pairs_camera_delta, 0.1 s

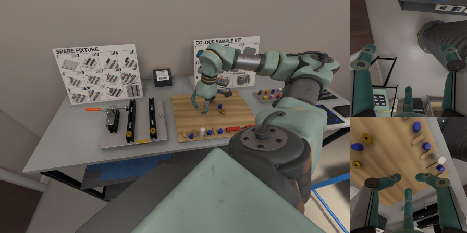R 128 -41 627, -1 66 75, -84 40 -36, 37, tips 0 -27 146, 23 13 146, -23 13 147. L -437 221 109, 0 66 75, 73 -51 45, 142, tips 0 82 147, 71 -41 147, -71 -41 147. Base. Head -43 49. Camera 552, 0 -66 -75

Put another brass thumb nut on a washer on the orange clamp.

R: position x=+59 y=-13 z=+24 rotation rx=-0.1 ry=-4.6 rz=-5.3 grip=+1 thumb thumb_x=+0 thumb_y=+0 thumb_z=+0 index index_x=+0 index_y=+0 index_z=+0 middle middle_x=+0 middle_y=+0 middle_z=+0 | L: position x=+0 y=+0 z=+0 | base forward=+0 left=+0 turn_left=+0.0
